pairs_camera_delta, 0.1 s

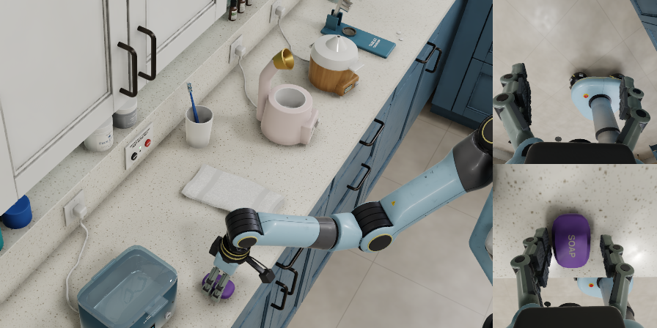R -62 274 1704, -25 62 75, 47 -60 65, 64. L 84 653 1412, -9 69 71, -27 -71 65, 104. Camera 1430, 9 -69 -71

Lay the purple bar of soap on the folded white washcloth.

R: position x=+0 y=+0 z=+0 rotation rx=+0.0 ry=+0.1 rz=+0.0 grip=-20 | L: position x=+0 y=+0 z=+0
